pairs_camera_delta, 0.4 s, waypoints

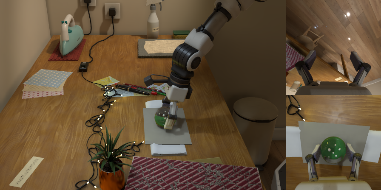R 74 78 1091, -26 86 43, -14 -48 87, 71. L 597 90 594, 0 88 48, 72 33 -61, 96. Camera 1366, 0 -88 -48

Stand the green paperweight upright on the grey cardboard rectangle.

R: position x=+0 y=+2 z=+1 rotation rx=-0.3 ry=+0.1 rz=-0.2 grip=+25 | L: position x=+0 y=+0 z=+0
